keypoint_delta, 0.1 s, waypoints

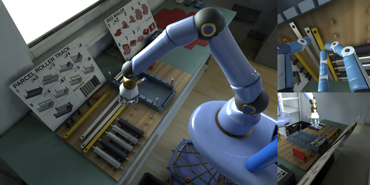R -56 800 563, -10 99 10, 10 11 -99, 26, tips 0 -39 147, 10 6 147, -10 6 147. Base. Camera 900, 0 79 61, 100 0 0

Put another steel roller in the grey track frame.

R489501445520504491497499491t500501500i500500500m500500500 B500500500
